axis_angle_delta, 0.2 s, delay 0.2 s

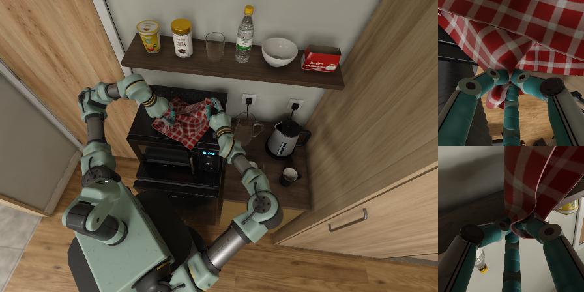R 571 263 460, 37 93 4, -69 25 68, 0, tips 0 -3 146, 8 4 149, -5 5 148. L 396 336 392, 36 -16 -92, 93 14 34, 1, tips 0 7 148, 7 -6 148, -9 -4 147. Camera 174 -247 1173, 34 39 -86, 79 -62 3

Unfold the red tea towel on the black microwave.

right position: -3.6 -4.3 5.7; rotation: 0.32 0.91 -0.26 20.0; gripper: 5.5; thumb: 0.0 3.0 -2.4; index: -4.2 -2.4 -4.4; middle: 3.9 -2.5 -4.3
left position: -4.8 2.2 7.2; rotation: -0.23 -0.92 -0.33 15.9; gripper: 4.9; thumb: 0.0 -3.3 -2.6; index: -3.9 2.4 -4.1; middle: 3.9 2.1 -3.8
